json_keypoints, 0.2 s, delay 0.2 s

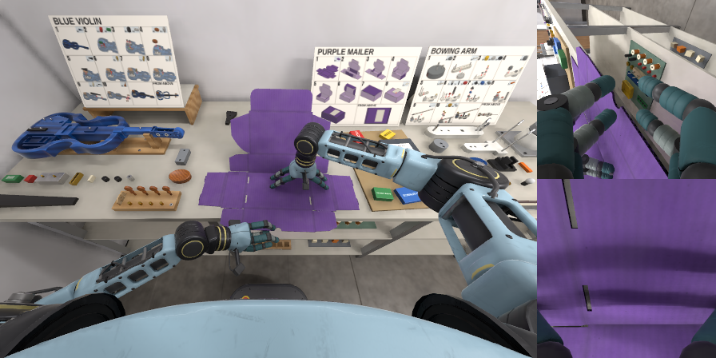R 479 -108 -4, 0 0 -100, 2 100 0, 112, tips 18 -95 112, 19 95 112, -19 95 112, -19 -95 112. L 289 -3 7, 20 -84 -51, -12 50 -86, 20, tips 19 18 131, 19 -18 131, -19 -18 131, -19 18 131. Base. Head 0 55. Camera 122 1 541, 57 0 -82, 0 -100 0
{"right": {"points": [478.2, -107.7, 115.7, 477.1, -173.4, -4.4, 480.2, -41.7, -4.2], "thumb": [18.3, -95.1, 112.1], "index": [18.6, 94.7, 112.4], "middle": [-18.6, 94.8, 112.4], "ring": [-18.6, -94.9, 112.3]}, "left": {"points": [265.4, 97.0, 68.1, 286.5, 6.7, -10.5, 291.2, -13.2, 23.6], "thumb": [18.6, 18.1, 131.0], "index": [18.6, -17.9, 131.2], "middle": [-18.6, -17.6, 130.9], "ring": [-18.6, 17.7, 131.3]}, "base": [0.0, 0.0, 0.000], "head": [0.001, 0.959]}

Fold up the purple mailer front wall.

{"right": {"points": [477.8, -108.6, 107.1, 476.6, -174.7, -12.7, 479.3, -43.0, -13.0], "thumb": [17.8, -94.4, 112.7], "index": [18.6, 96.1, 110.8], "middle": [-18.6, 93.4, 112.8], "ring": [-18.6, -94.1, 112.0]}, "left": {"points": [275.1, 97.4, 96.9, 296.3, 7.2, 18.0, 301.1, -12.8, 52.4], "thumb": [18.6, 18.4, 131.3], "index": [18.6, -17.8, 131.6], "middle": [-18.6, -18.0, 131.5], "ring": [-18.6, 18.1, 131.7]}, "base": [0.0, 0.2, 0.000]}
